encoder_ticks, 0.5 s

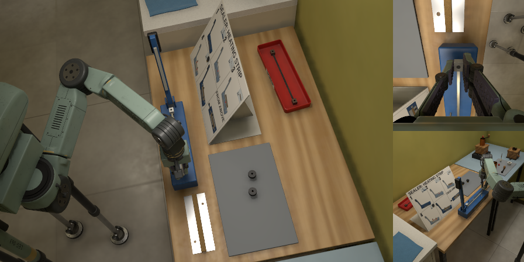R joints -92 105 80 122 71 90 37, 571 188 101, 0 -1 -100, -93 -37 0, 15. Torso joints 615. Base. Camera 883 -335 1351, -20 46 -86, 97 21 -12
996,3248,2957,3439,2859,3072,2472,15,615,0,0,2048

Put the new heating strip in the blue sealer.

993,3245,2964,3439,2865,3069,2476,0,615,0,0,2048
